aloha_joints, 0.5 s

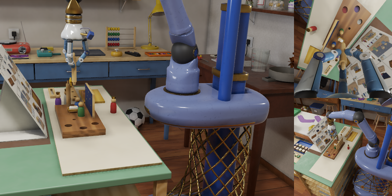R joints -38 25 -45 92 18 70 -12, 521 37 234, 1 0 -100, 100 4 1, 12, tips 0 -13 146, 12 7 146, -13 7 146. Torso joints 507. Base. Camera 696 1396 521, -31 -90 -29, -95 31 4
[-0.663, 0.434, -0.777, 1.610, 0.315, 1.222, -0.216, 0.09, 0.000, -0.013, 0.146, 0.012, 0.007, 0.146, -0.013, 0.007, 0.146, 0.507, 0.000, 0.000, 0.000]

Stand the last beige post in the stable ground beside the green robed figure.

[-0.736, 0.533, -0.752, 1.636, 0.393, 1.124, -0.117, 0.00, 0.000, -0.002, 0.141, -0.004, -0.002, 0.137, 0.004, -0.002, 0.136, 0.507, 0.000, 0.000, 0.000]
